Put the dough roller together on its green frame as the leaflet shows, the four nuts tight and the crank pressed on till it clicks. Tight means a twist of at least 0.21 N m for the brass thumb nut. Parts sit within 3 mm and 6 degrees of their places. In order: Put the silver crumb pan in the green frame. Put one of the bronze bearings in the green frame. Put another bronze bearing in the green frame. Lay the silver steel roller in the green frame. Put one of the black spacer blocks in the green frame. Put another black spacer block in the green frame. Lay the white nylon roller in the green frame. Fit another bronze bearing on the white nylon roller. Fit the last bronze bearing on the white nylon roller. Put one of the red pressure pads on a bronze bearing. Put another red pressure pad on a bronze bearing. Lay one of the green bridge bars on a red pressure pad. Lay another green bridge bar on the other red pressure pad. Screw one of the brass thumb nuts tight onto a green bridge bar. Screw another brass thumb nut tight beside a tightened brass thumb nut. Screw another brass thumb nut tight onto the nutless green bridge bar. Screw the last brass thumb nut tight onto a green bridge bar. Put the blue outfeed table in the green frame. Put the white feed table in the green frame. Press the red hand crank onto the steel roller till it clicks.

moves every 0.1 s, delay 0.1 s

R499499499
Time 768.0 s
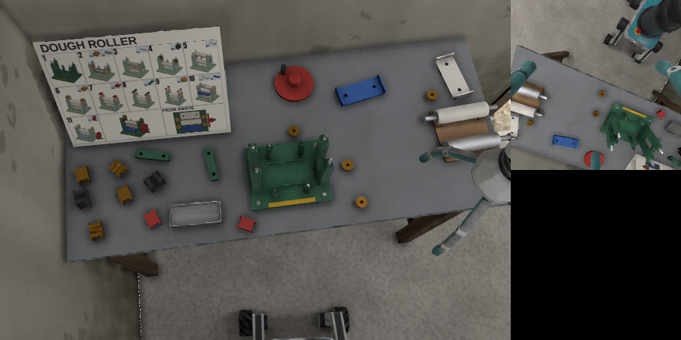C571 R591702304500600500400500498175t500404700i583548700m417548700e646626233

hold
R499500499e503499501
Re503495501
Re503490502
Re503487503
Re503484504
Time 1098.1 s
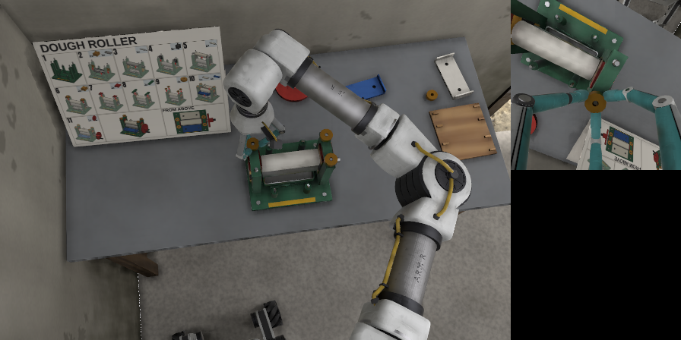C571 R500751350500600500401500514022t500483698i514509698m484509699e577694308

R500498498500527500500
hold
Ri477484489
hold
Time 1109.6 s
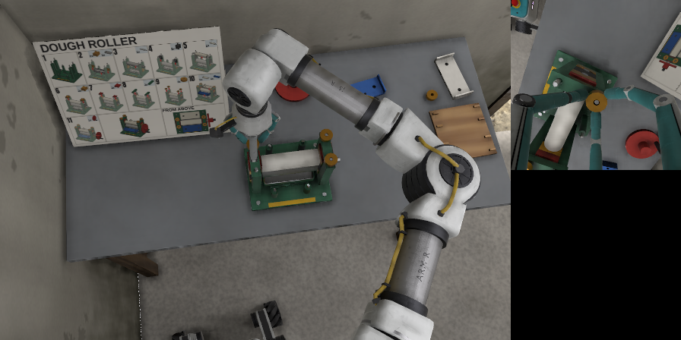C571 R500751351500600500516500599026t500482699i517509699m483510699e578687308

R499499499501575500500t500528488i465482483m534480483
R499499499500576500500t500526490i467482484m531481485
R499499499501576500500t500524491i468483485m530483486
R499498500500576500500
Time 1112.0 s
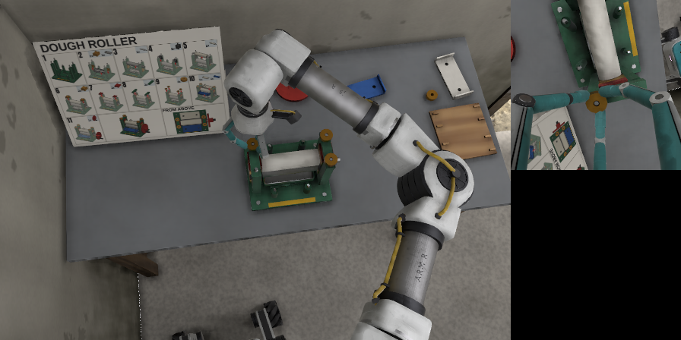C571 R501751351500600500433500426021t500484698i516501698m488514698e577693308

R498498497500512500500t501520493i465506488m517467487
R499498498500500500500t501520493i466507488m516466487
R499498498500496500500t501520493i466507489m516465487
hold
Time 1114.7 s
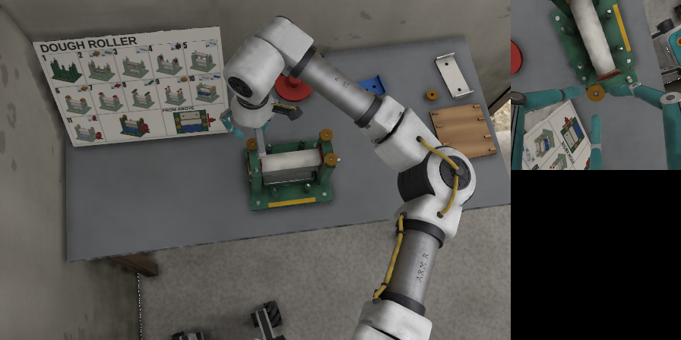C571 R501741350500600500430500429044t500471700i525514699m476514700e577689309

hold
B500499500
B502493500
B505483500
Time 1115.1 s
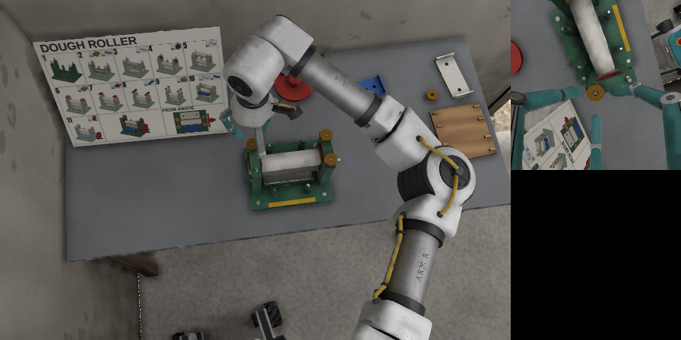C571 R501741350501600501430501429044t500471700i525514699m476514700e577689309

B508472499
B510462499
B513453499
B515446499
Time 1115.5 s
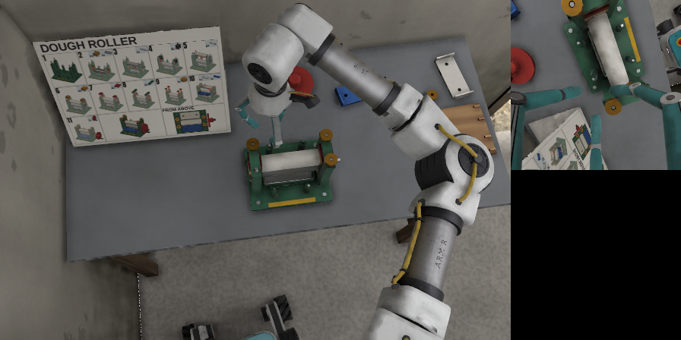C571 R514741359501600501430501429044t500471700i525514699m476514700e592689317

B516442499
B517439499
B518437499
B518437499
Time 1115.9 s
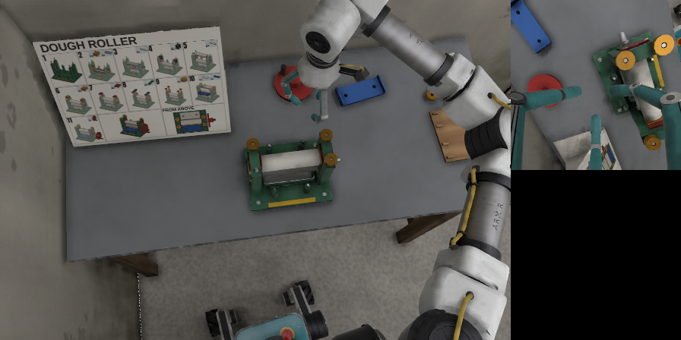C571 R542741376500600500430500429044t500471700i525514699m476514700e615689332

B517439499
B515443499
B514449499
B512457499
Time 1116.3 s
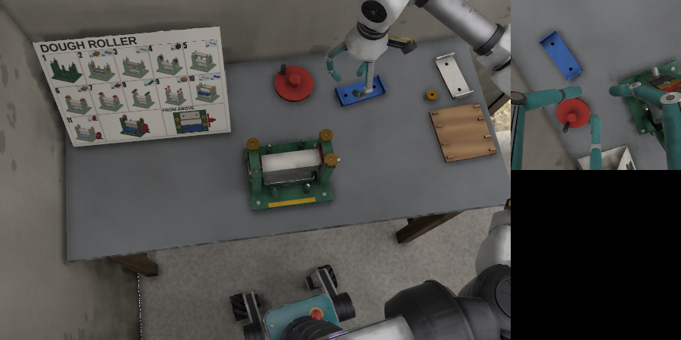C571 R562741388500600500429500429044t500471700i525514699m476514700e636689346

B510466499
B507475500
B504486500
hold
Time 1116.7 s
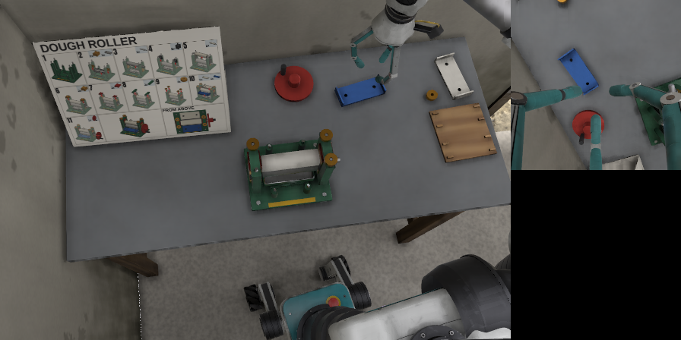C571 R571741395500600500429500429044t500471700i525514699m476514700e645689353

hold
R505492499500495500500 B500500500
R518491502500488500500
R536500505500471500500
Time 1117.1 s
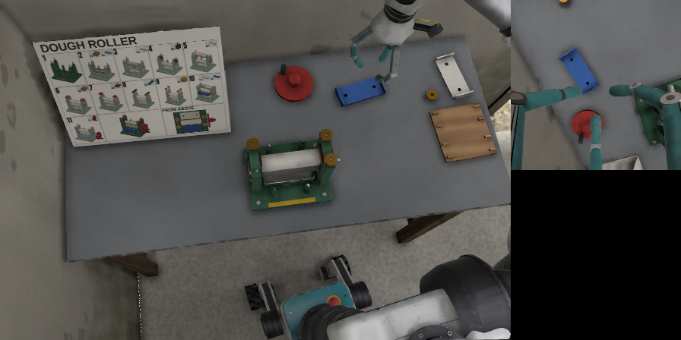C571 R572739395500600500433501425044t500471700i525514699m476514700e647688352

R546515505500454500500
R546524505500442500500
R541527505500437500500
R536527504500435499500
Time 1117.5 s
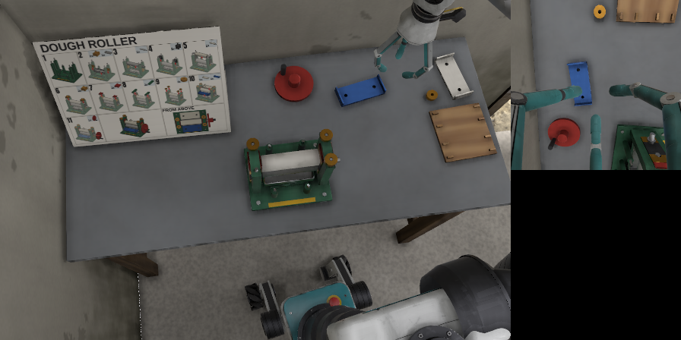C571 R588746397500600500487500401044t500471700i525514699m476514700e659690346

R534526504500434499500
R534525505500434499500
R534524507500435500500
R534524506500435500500
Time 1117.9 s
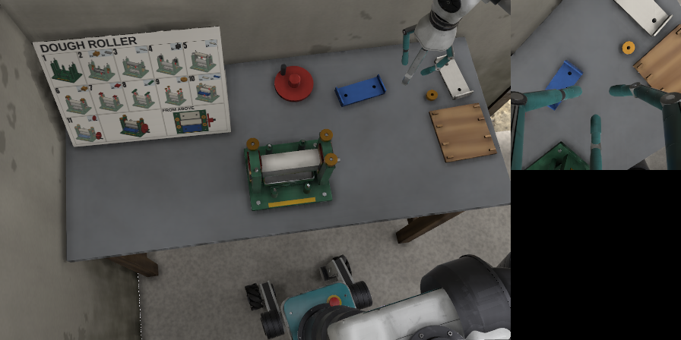C571 R600755399500600500560500420044t500471700i525514699m476514700e665691340

R534525505500435500500
R535527504501435500500
R537531503501436500500
R537536502500440500500
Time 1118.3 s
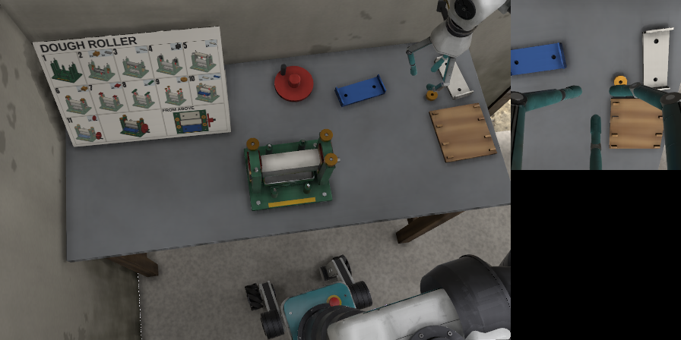C571 R612765402500600500599500485044t500471700i525514699m476514700e671692335

R534539501500448500500
R524536501500465500500
R513528500
R505516499
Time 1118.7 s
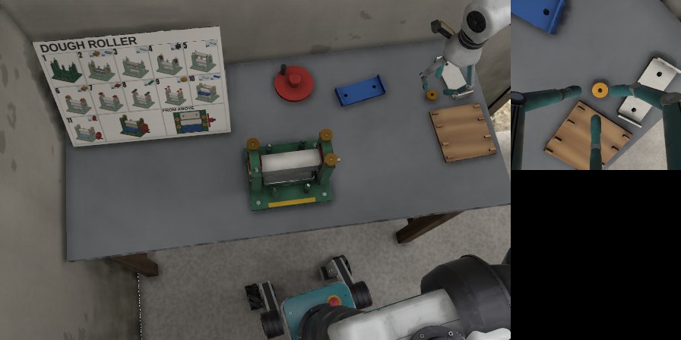C571 R622778402500600500595500532044t500471700i525514699m476514700e674695331

hold
hold
hold
R499507499e499500501
